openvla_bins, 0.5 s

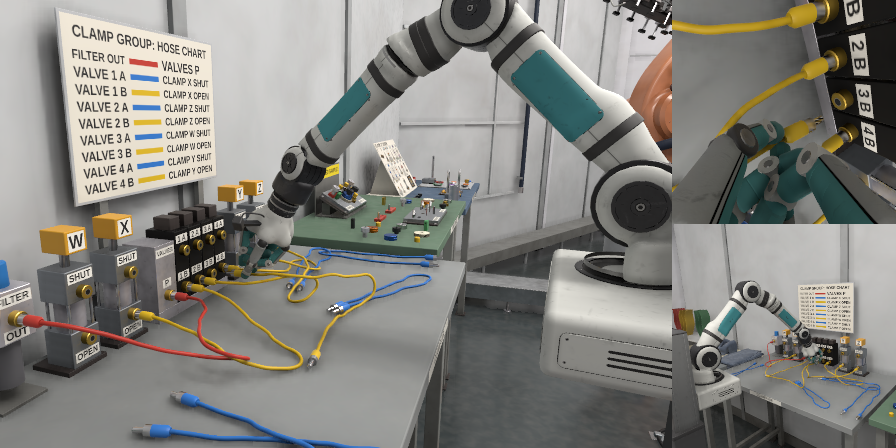R -183 93 1060, -48 81 34, 6 -36 93, 15, tips 0 -14 149, -20 7 93, 16 21 146, -5 2 148, 12 4 124. Base. Camera 393, 1 -98 -22

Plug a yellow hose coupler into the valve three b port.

119 139 135 128 128 128 0 128 128 128 128 128 128 128 128 128 128 128 128 128 128 128 128 128 128
